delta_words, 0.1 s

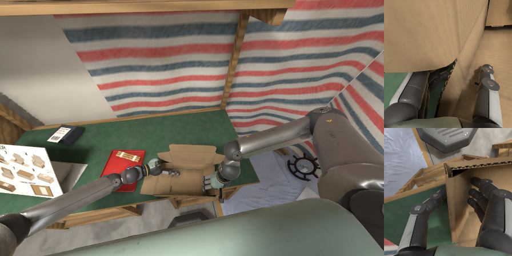R 118 707 195, -11 99 1, -99 -11 5, 41, tips 0 -12 148, 23 48 147, 0 48 147, -23 47 148. L -111 709 336, 81 34 48, 36 35 -87, 63, tips 0 77 145, 23 12 131, 0 -5 146, -23 -3 145. Base. Head -10 50. Camera 1490, 0 77 64, 100 0 0

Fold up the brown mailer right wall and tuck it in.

R left 1 down 1 tipaway 0 close 12t500503497i500489499m500489500r500497500 L left 1 down 10 near 2 tipaway 2 tipleft 2 close 1t500500500i500504497m500501500r500500500 B500500500
